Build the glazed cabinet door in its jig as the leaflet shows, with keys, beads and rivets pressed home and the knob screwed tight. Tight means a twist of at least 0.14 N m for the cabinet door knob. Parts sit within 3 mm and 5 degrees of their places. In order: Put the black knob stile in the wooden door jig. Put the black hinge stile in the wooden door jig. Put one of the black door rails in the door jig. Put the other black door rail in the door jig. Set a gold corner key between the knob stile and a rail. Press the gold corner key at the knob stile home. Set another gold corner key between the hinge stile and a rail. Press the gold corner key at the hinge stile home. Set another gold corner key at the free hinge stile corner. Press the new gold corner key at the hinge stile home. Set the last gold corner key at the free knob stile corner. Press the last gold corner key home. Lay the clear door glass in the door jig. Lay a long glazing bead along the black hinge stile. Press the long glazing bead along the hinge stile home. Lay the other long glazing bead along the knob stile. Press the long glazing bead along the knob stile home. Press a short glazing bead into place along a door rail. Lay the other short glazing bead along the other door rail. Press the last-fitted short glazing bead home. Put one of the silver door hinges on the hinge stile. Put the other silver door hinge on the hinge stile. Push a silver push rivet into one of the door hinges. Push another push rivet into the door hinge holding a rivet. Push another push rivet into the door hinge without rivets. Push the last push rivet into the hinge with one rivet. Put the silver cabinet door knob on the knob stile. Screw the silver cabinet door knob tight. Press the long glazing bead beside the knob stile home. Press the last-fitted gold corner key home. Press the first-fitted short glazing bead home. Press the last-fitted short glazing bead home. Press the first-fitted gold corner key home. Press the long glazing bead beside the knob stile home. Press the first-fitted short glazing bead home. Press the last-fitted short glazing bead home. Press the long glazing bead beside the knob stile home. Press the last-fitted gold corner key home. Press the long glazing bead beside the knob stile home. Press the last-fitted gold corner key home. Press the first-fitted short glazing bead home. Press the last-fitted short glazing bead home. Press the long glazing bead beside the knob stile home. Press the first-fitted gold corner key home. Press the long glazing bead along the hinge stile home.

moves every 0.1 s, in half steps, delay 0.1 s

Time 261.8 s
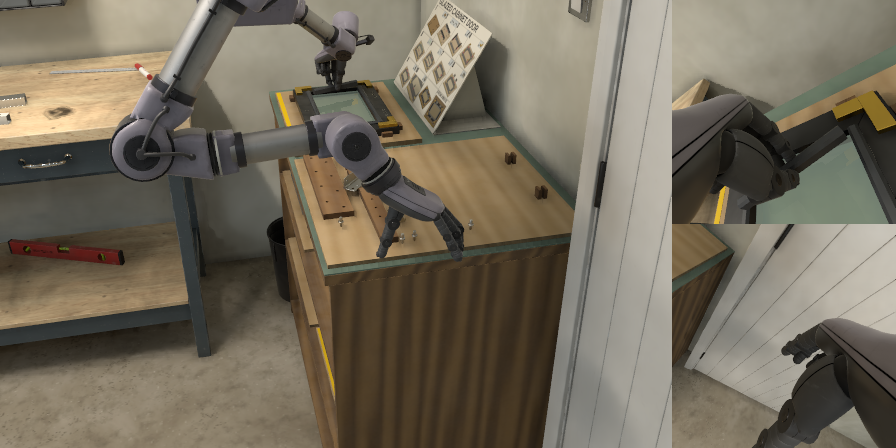C530 R526666517499600490600502505096t515488623i526605624m505606625r484606622l460602603e421616519 L492694790499600500543500410007t515464624i521443625m505443625r488457555l472460551e453601719

hold
hold
L501504502499504498500
L502508503499508498500
L500512503
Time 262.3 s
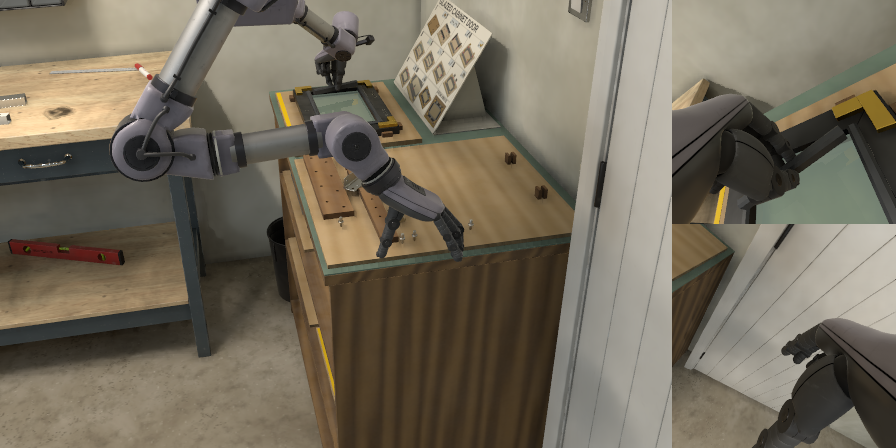C530 R526666517499600490600502505096t515488623i526605624m505606625r484606622l460602603e421616519 L492694790499600499542500409007t515464624i521443625m505443625r488457555l472460551e453601719

L500516500
L500516500
L500516500502504499500
L500512500502516499500
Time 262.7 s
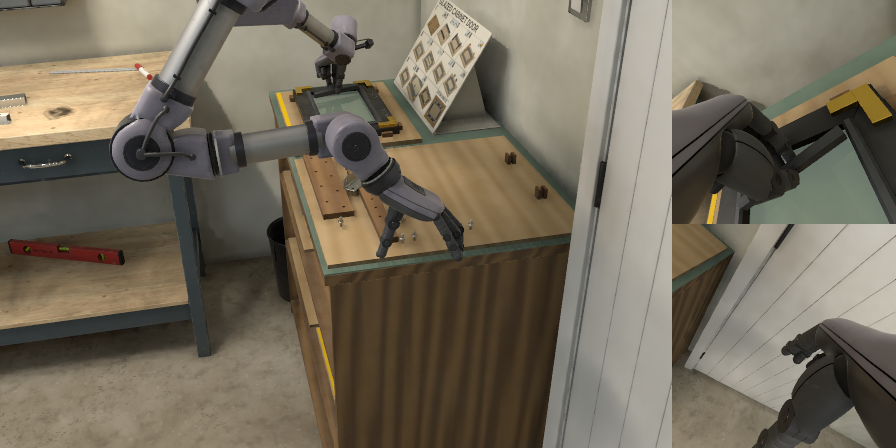C530 R526666517499600490600502505096t515488623i526605624m505606625r484606622l460602603e421616519 L492697790500600499540499408007t515464624i521443625m505443625r488457555l472460551e454604717

L499510498500528500500
L500506503500534500500
L499504506500534500500
L499502506502522499500
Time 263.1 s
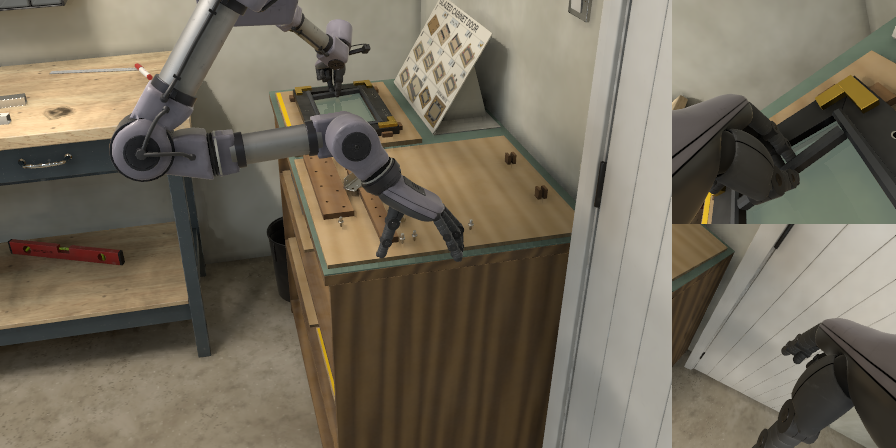C530 R526666517499600490600502505096t515488623i526605624m505606625r484606622l460602603e421616519 L492699790500600499524500403007t515464624i521443625m505443625r488457555l472460551e452604716

L500500503
Lt502481493m500511494
hold
Lt501485495i499509497m500508496
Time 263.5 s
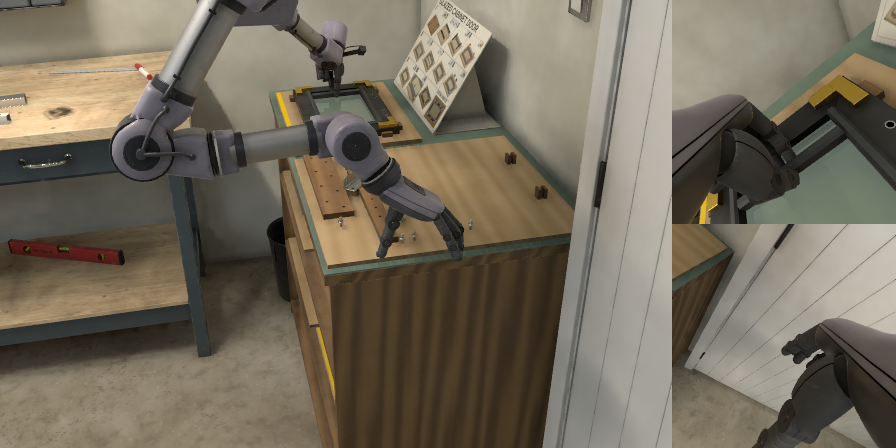C530 R526666517499600490600502505096t515488623i526605624m505606625r484606622l460602603e421616519 L492699791500600500514500401007t515464624i521443625m505443625r488457555l472460551e450603716

Lt500495499i500503499m500503499
Lt500500499i500499500m500499500
Lt500500499
Lt500500499i500499500m500499500
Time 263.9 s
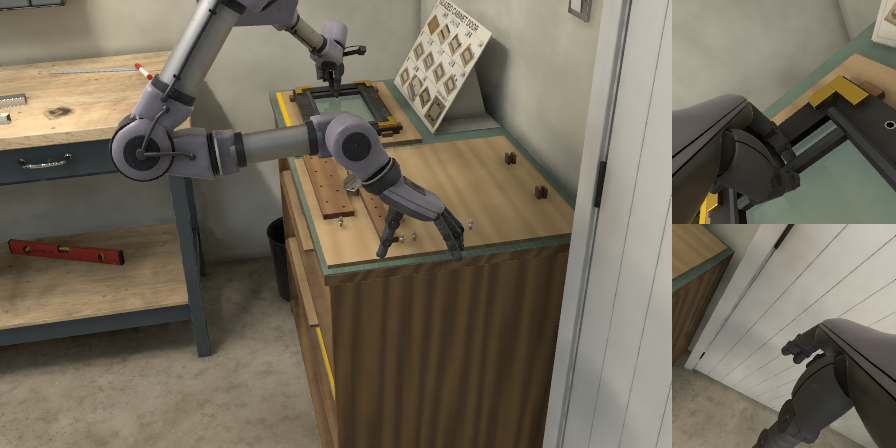C530 R526666517499600490600502505096t515488623i526605624m505606625r484606622l460602603e421616519 L492699791500600500514500401008t515466625i521442625m505443625r488457555l472460551e450603716

Li500499500m500499500
Lt500502500i500497500m500497500
Lt500505501i501495500m500495500r500501503l500501502
Lr500501505l500501504
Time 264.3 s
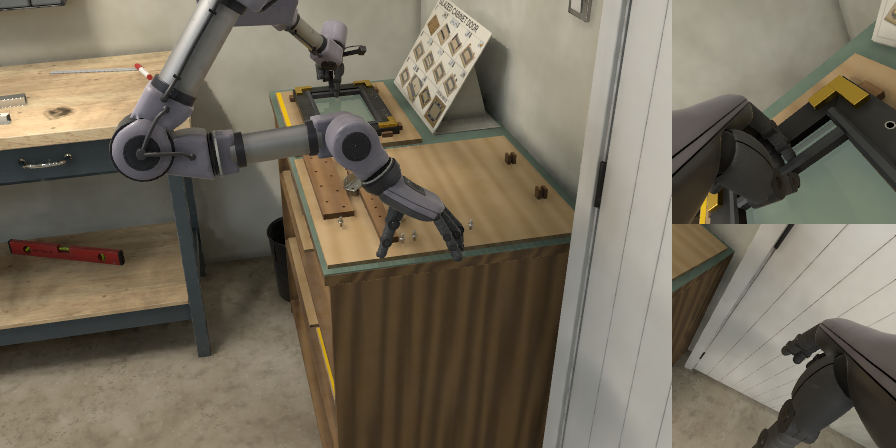C530 R526666517499600490600502505096t515488623i526605624m505606625r484606622l460602603e421616519 L492699791500600500514500401012t515467624i522440626m505440625r488457555l472460551e450603716

Lt500502500r500501505l501502505
Lm500498501r500501506l500501505
Lm500497501r500501505l500501504
L498498501r500501504
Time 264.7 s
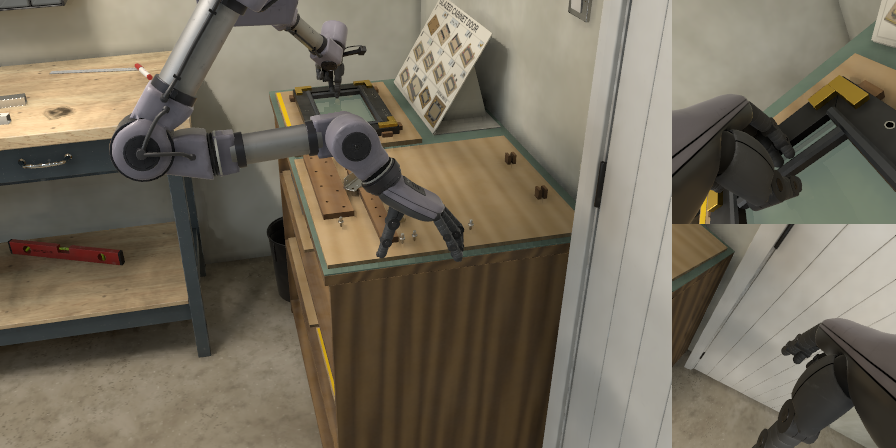C530 R526666517499600490600502505096t515488623i526605624m505606625r484606622l460602603e421616519 L492699791500600500514500401020t515471624i522436626m505438625r488459560l473462556e450603716

L498490504500496500500m500497501
L498484507500492500500m500497501
L496488518m500499500r500500501
L492494530m500501500
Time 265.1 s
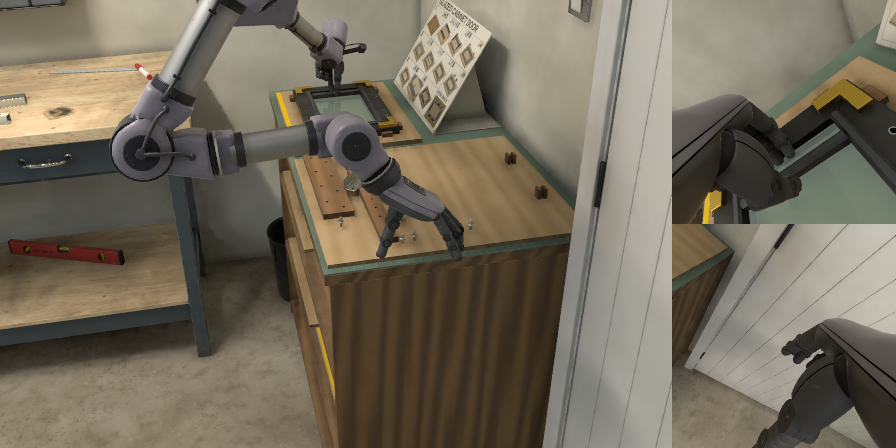C530 R526666517499600490600502505096t515488623i526605624m505606625r484606622l460602603e421616519 L492698792500600500517500401021t515471624i522436626m505435626r489460565l473463559e450602717

L493498535
L495500531m500501500
L496502518
L499500508
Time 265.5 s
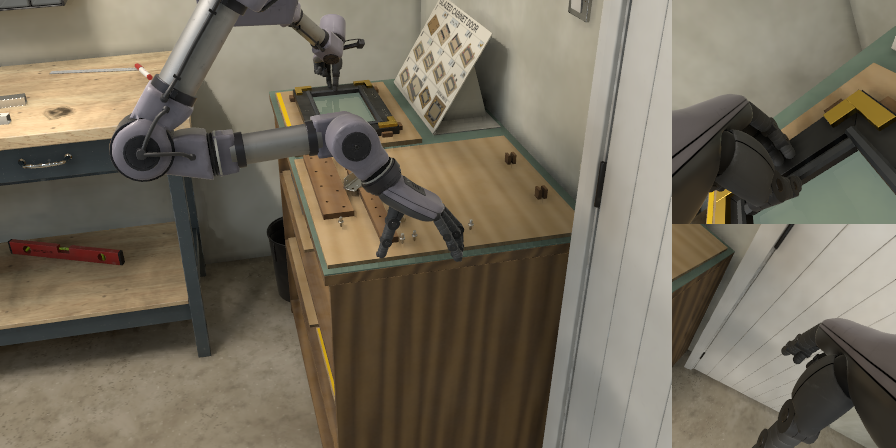C530 R526666517499600490600502505096t515488623i526605624m505606625r484606622l460602603e421616519 L491697798500600500518500402020t515471624i522436626m505435626r489460566l473463559e454603718

L500492503
L500486503
L498488507
L497496512
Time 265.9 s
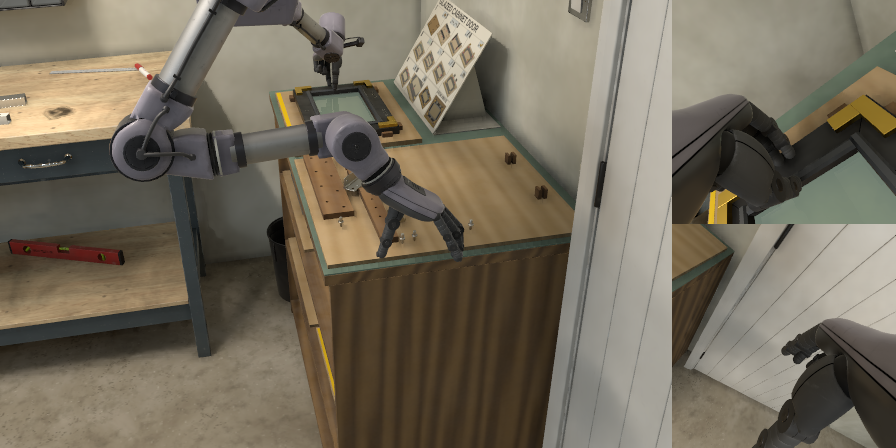C530 R526666517499600490600502505096t515488623i526605624m505606625r484606622l460602603e421616519 L491695799500600500518500402020t515471624i522436626m505436626r489460566l473463559e454602719

L500502510
L501506504
L499510498
L499510498
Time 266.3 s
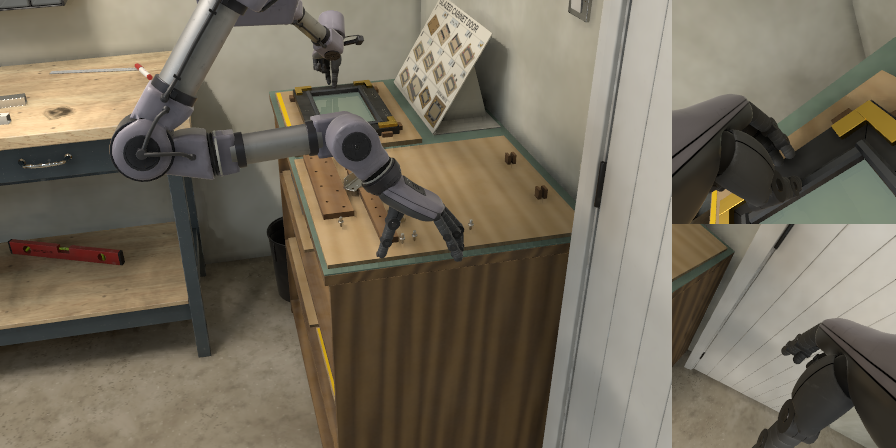C530 R526666517499600490600502505096t515488623i526605624m505606625r484606622l460602603e421616519 L490695801500600500518500402020t515471624i522436626m505436626r489460566l473463559e456602719

hold
L500506497
hold
hold
L497482500t502500501i500498500m500498500
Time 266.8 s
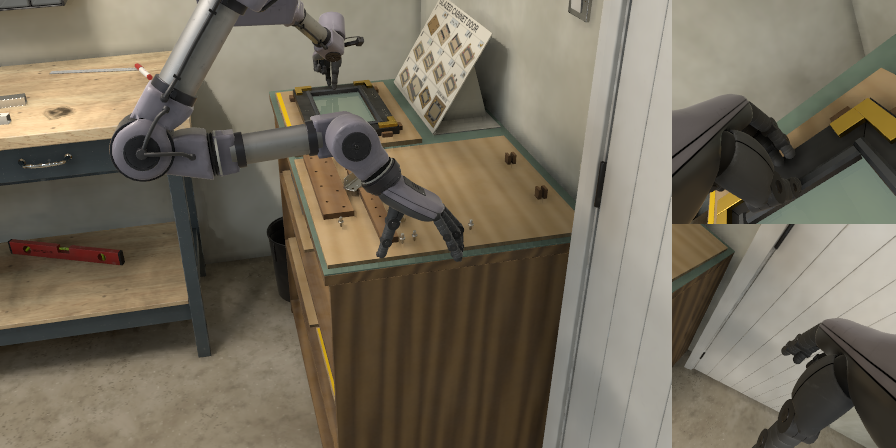C530 R526666517499600490600502505096t515488623i526605624m505606625r484606622l460602603e421616519 L490696801500600500518500402021t514472624i522436626m505436626r489460566l473463559e456603718

L497460500t502501501
L498454501t501501500i500498500
L503464500
L502482499t499501500
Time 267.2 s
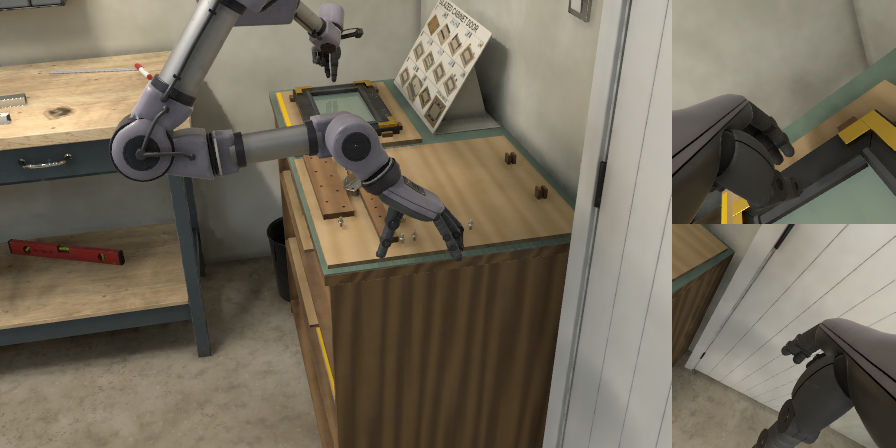C530 R526666517499600490600502505096t515488623i526605624m505606625r484606622l460602603e421616519 L490689801500600501518501402024t516472625i522434626m505434626r489460566l473463559e451596722

hold
hold
hold
B502497503
B508489512
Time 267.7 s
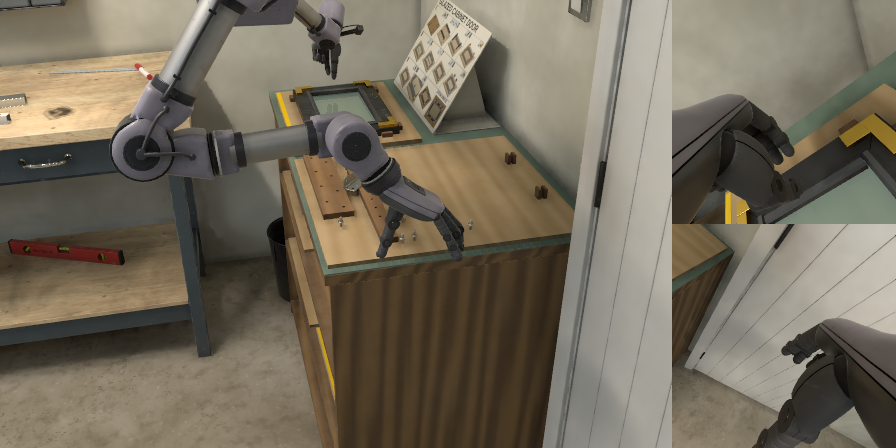C530 R526666517499600490600502505096t515488623i526605624m505606625r484606622l460602603e421616519 L490688801500600500518500402025t515473625i522433626m505434626r489460566l473463559e450593724

B516478525
B525467539
B532459549
B537453556
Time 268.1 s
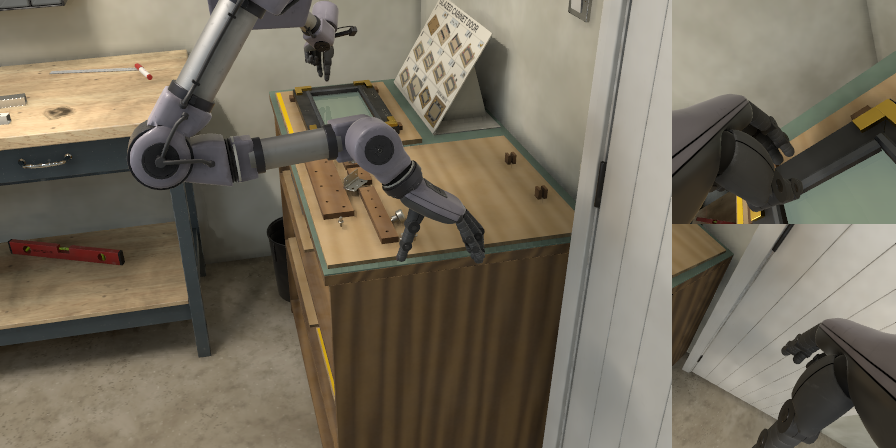C530 R536666514500600490599502512096t515488623i526605624m505606625r484606622l460602603e432616509 L483688795500600500524500403025t515473625i522433626m505434626r489460566l473463559e448593715

B539450559
B540450560
B538453557
B534458551
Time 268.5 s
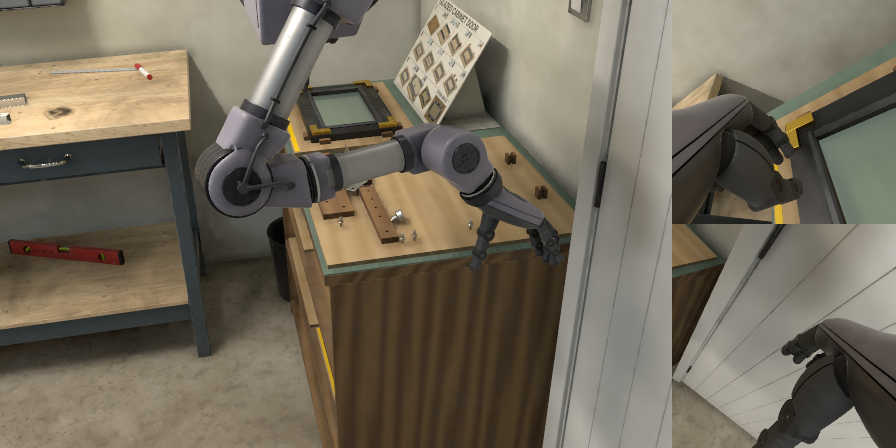C530 R565666508501599490596502528096t515488623i526605624m505606625r484606622l460602603e463616487 L467688776500600500539500408025t515473625i522433626m505434626r489460566l473463559e445593692

B526466540
B518476528
B509489514
hold
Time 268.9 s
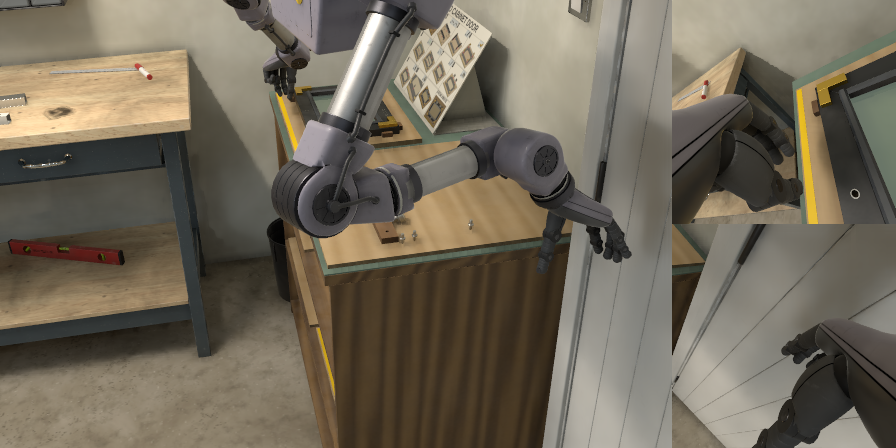C530 R588666507502599490592502539096t515488623i526605624m505606625r484606622l460602603e488616473 L457688761500600500550500414025t515473625i522433626m505434626r489460566l473463559e445593675

L497496503500500500500
L498498501
hold
hold
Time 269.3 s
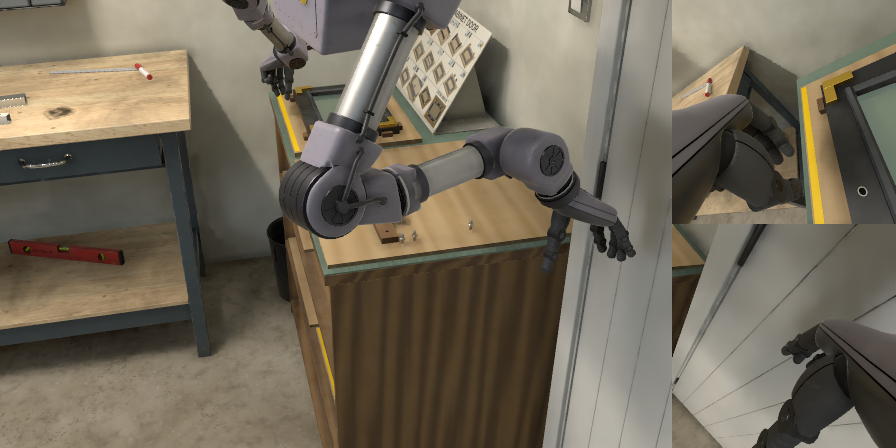C530 R588666507502600490592502540096t515488623i526605624m505606625r484606622l460602603e490616473 L456688761500600500551500414025t515473625i522433626m505434626r489460566l473463559e445592675

hold
L509496474500496500500t500496500i500503500m500503500
L523490448500492500500t501493498i500503499m500503499
L532486420500490500500t500498500i500502500m500502500
